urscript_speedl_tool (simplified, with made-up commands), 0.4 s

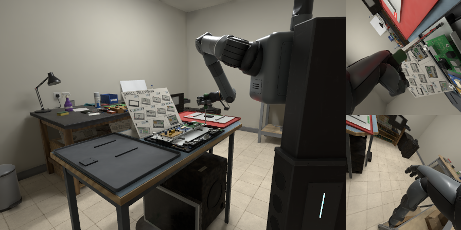R 983 187 1140, 0 100 0, -20 0 98, 96, tips 17 -26 116, 31 121 114, 6 122 115, -20 122 111. L 147 194 1203, -94 16 -29, 27 -17 -95, 0, tips 23 -36 94, 25 -44 67, 6 -40 66, -13 -37 60. Base. Camera 370, 0 22 98, 100 1 0

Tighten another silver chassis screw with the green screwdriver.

right: speedl(in_tool([0.000, 0.000, 0.000, 0.00, 0.00, 0.00]), a=5)
right: rq_move(0)
right: set_thumb([0.000, 0.000, 0.000])
right: set_index([0.000, 0.000, 0.000])
right: set_middle([0.000, 0.000, 0.000])
right: set_ring([0.000, 0.000, 0.000])
left: speedl(in_tool([-0.008, -0.048, -0.011, 0.68, -0.13, 0.12]), a=5)
left: rq_move(255)
left: set_thumb([0.000, 0.000, 0.000])
left: set_index([0.000, 0.000, 0.000])
left: set_middle([0.000, 0.000, 0.000])
left: set_ring([0.000, 0.000, 0.000])
set_base([0.000, 0.000, 0.000])
